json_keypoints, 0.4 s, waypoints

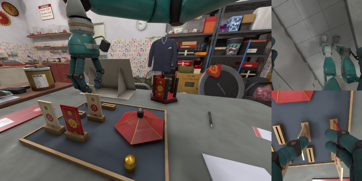R 470 -170 184, 0 1 -100, -41 91 1, 26, tips 0 -22 145, 12 21 146, -12 21 147. L 426 236 332, 0 0 -100, 0 -100 0, 126, tips 0 75 145, 12 -74 147, -12 -74 147. Base. Head -46 20. Camera 168 -67 271, 66 -67 -34, -72 -70 0
{"right": {"points": [470.5, -170.7, 303.8, 479.7, -190.8, 183.6, 460.6, -148.9, 183.9], "thumb": [0.0, -22.2, 145.4], "index": [11.5, 20.7, 146.4], "middle": [-11.5, 21.3, 147.0]}, "left": {"points": [425.9, 236.3, 452.2, 426.0, 163.1, 332.3, 425.9, 309.2, 332.1], "thumb": [0.0, 75.1, 145.4], "index": [11.5, -74.1, 146.5], "middle": [-11.5, -74.1, 146.5]}, "base": [0.0, 0.0, 0.000], "head": [-0.799, 0.347]}

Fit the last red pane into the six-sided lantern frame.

{"right": {"points": [479.8, -97.0, 289.0, 491.1, -117.2, 169.0, 469.5, -76.3, 169.0], "thumb": [0.0, -21.5, 145.4], "index": [11.5, 20.6, 146.3], "middle": [-11.5, 20.4, 146.5]}, "left": {"points": [426.0, 236.4, 452.0, 426.1, 163.0, 332.2, 426.1, 309.1, 331.8]}}
